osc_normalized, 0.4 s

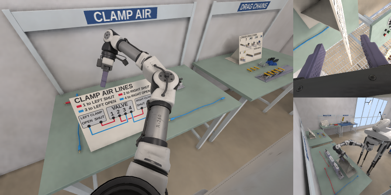R 757 -37 287, -43 47 -77, -87 1 50, 62. Base. Head -25 43. Camera 245 -35 631, 66 -31 -68, -43 -90 0

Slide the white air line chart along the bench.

[-0.120, -0.005, -0.215, 0.000, 0.000, 0.000, -0.13, 0.000, 0.000, 0.000, 0.000, 0.000]
